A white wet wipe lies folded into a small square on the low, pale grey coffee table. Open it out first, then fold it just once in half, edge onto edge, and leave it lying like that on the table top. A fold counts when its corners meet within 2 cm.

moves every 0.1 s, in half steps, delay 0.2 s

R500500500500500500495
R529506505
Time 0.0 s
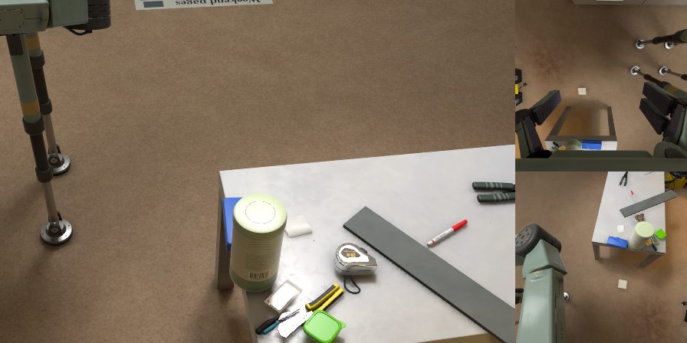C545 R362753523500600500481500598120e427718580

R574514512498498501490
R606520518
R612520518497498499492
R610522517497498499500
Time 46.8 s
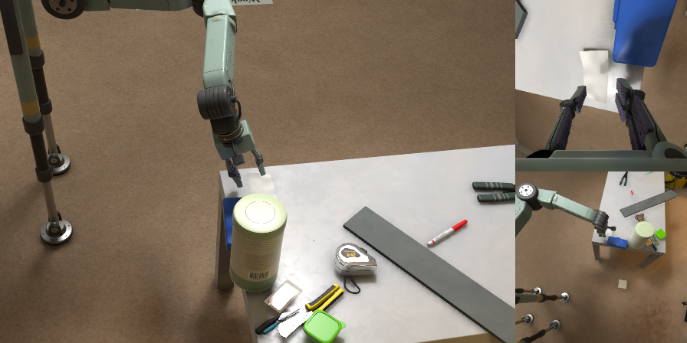C545 R517818565532595506407532483054e488749650

R541464515493500534500
R548466517495500534500
R532480512495500521500
R512494504498500507500
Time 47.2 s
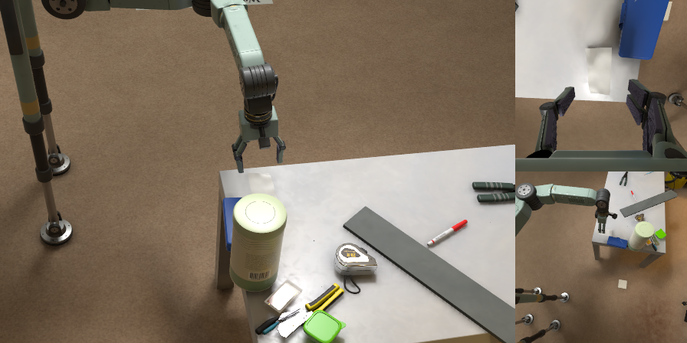C545 R526809568503600501402503482090e488750650

hold
hold
R504518488499500498487
R506536475500498500473
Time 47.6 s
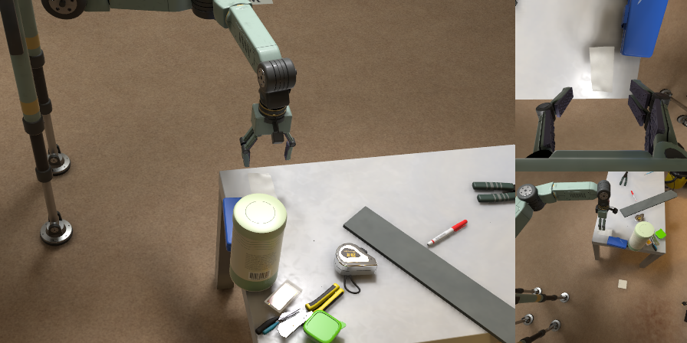C545 R527808568500600500402500482090e488751650

R506546468
R505544473501500497466
R505544477
R502542482499500498469
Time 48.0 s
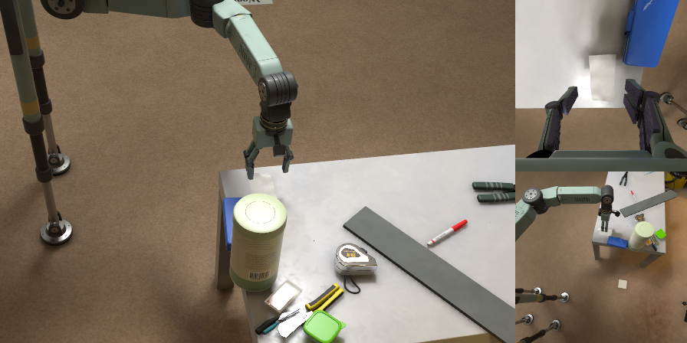C545 R528815564499600500402499481072e488754645

R502538489
R502538493500498500500
R501538496
R499536498
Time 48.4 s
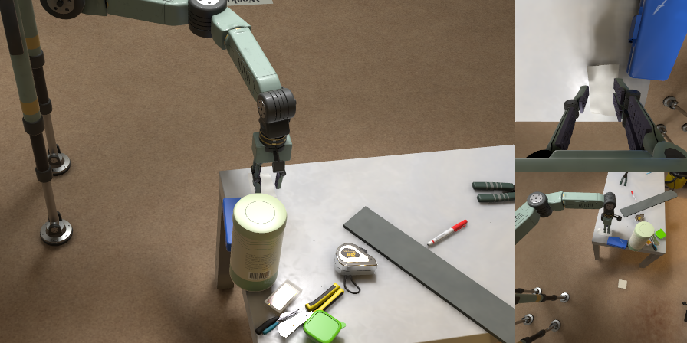C545 R529825560500600500402500481037e487759640

R500526500
R501518502
R500510500
R500506500
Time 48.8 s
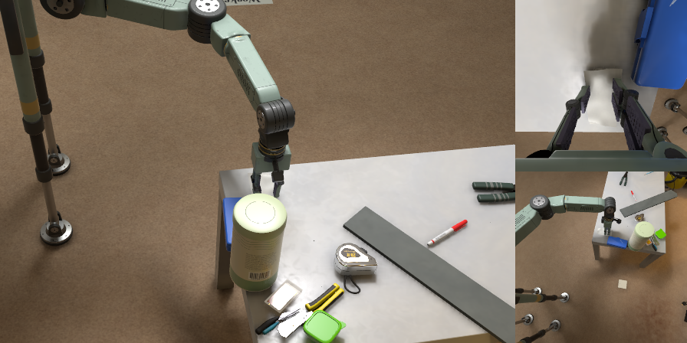C545 R529831560500600500402500481037e487762639

hold
hold
R500504500500500500494
hold
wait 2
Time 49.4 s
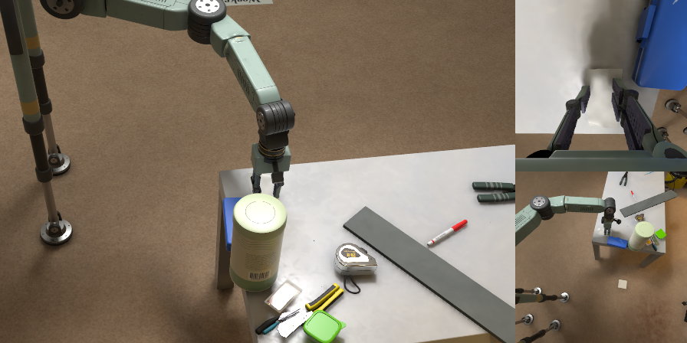C545 R529831560500600500402500481033e487762640

R501504502500500500494
hold
hold
hold
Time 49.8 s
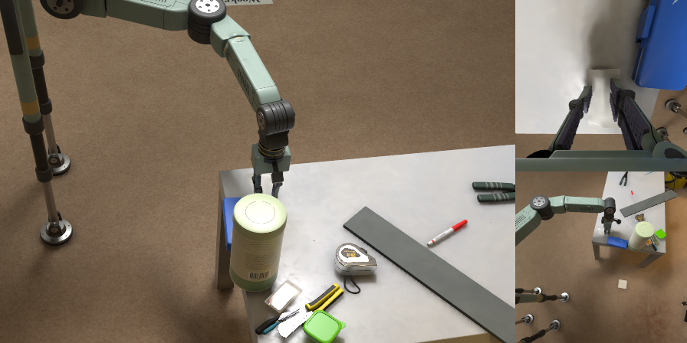C545 R529831560500600500402500481025e487762640

R500504500500500500493
hold
hold
hold
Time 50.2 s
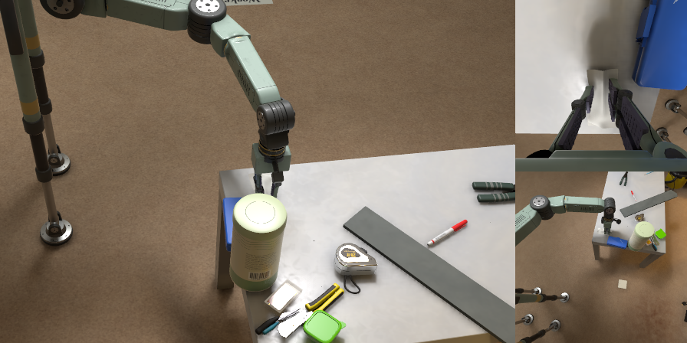C545 R529831560500600500402500481019e487762640

R500504500500500500495
hold
hold
R498504501
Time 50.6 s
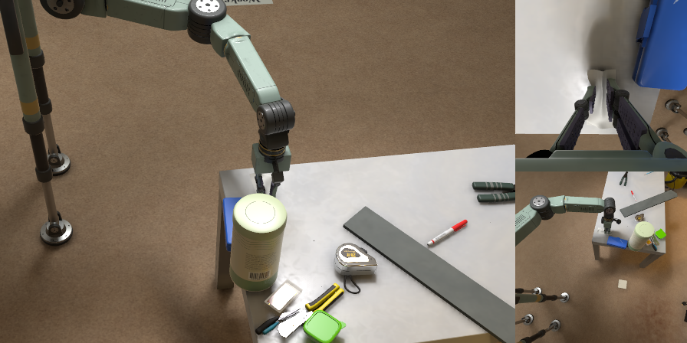C545 R529831560500600500402500481013e487762640

hold
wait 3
R504504501502500499509
R507504502502500499518
R510504503500500500500
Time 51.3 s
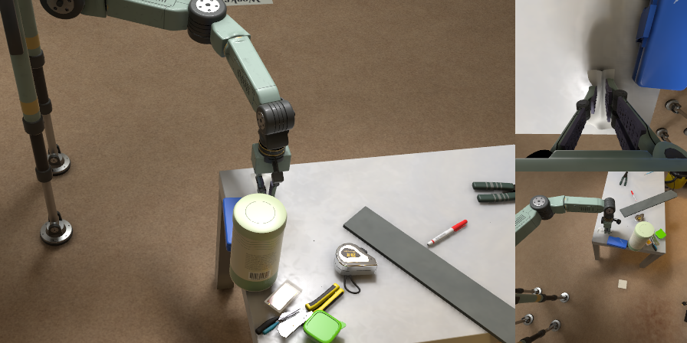C545 R529831560500600500402500481014e487762640

R511504502500500500523
R511504502
R507506502
R505506502
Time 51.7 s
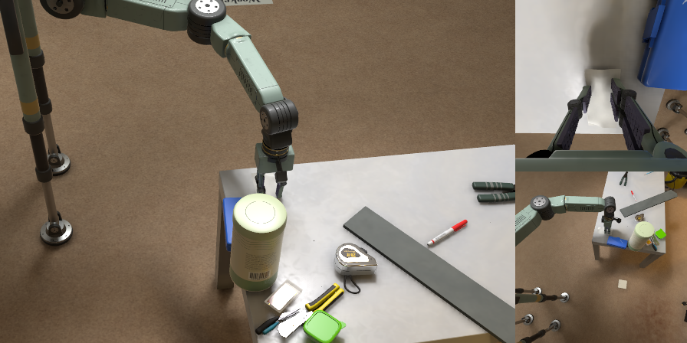C545 R531831560500600500402501481040e487762639

R504504501
R503494501
R501482504500500500490
R506472511
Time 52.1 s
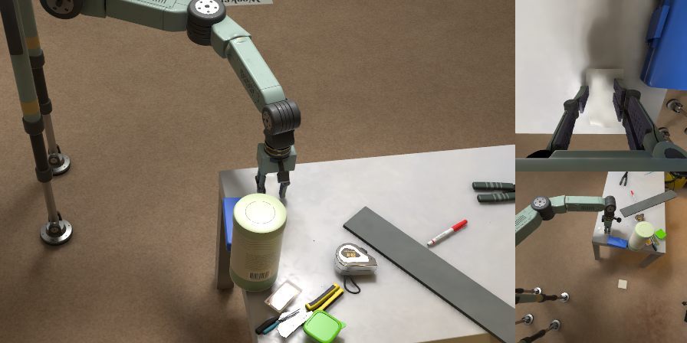C545 R532831561500600500402500481041e487762638

R510472518500500500492
R507484514
hold
hold
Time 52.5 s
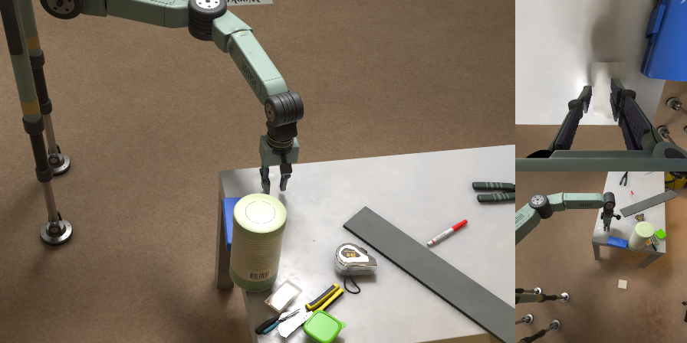C545 R534826563500600500402500481032e487759641

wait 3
R501516496500500500492
R500530489
R499530492
R499518496
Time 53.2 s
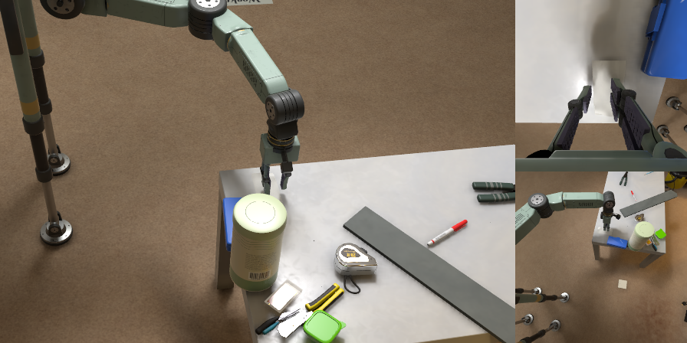C545 R534828563500600500402500481030e487761639

R503510501
hold
R500504500
hold
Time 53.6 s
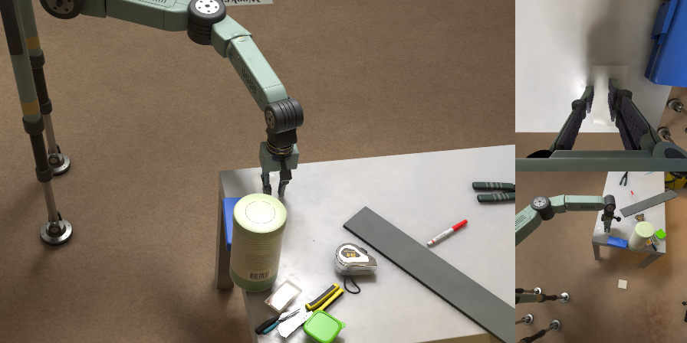C545 R534831562500600500402500481024e487762639

hold
R500504500499500498500
hold
hold
R497504499
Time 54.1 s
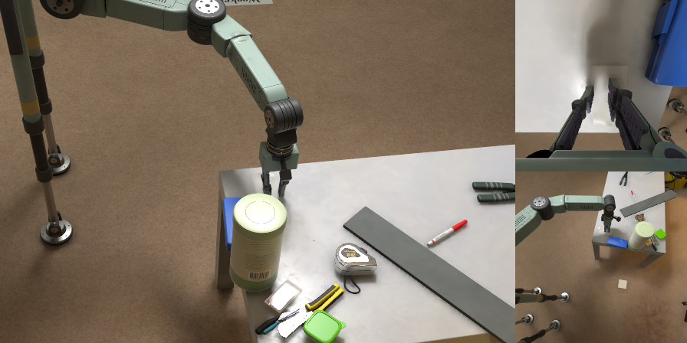C545 R534831562501600500402501481024e487762639

R496504499502500499494
R493504498
R491506499500500500490
hold
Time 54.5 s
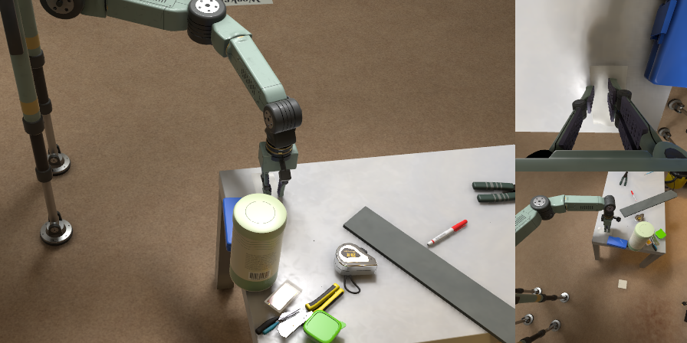C545 R533831562501600501402501481018e487762639

R498504501
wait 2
R500492500
R501480502500502500506
R502478499500514500500
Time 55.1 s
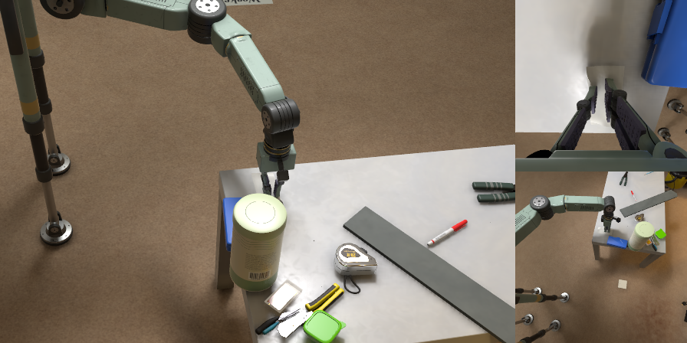C545 R532831562501600500402501481012e487762640

R504488499500528500507
R505494496500536500500
R505494496500536500503
R504494492500536500500
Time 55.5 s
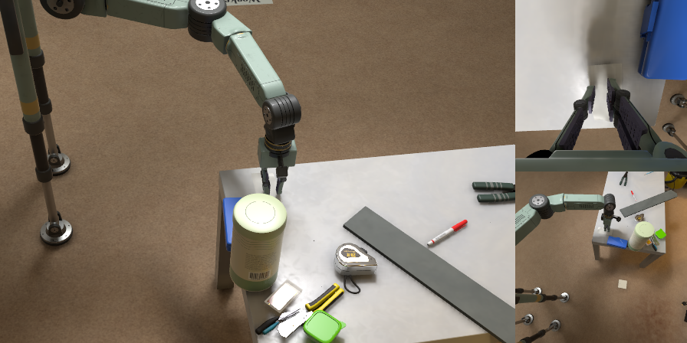C545 R532828561501600500400501491020e487760640

R506496492500536500500
R507496489500536500500
R506498487500536500504
R507498485500536500500
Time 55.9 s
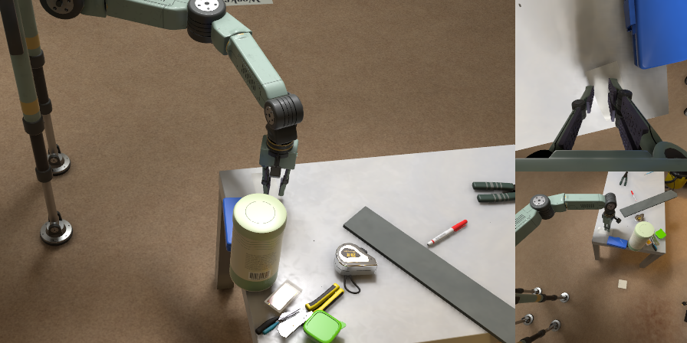C545 R534827560501600500402501520023e486760637

R510498486500534500503
R509498482500536500500
R509500484500534500500
R504500488499520498500
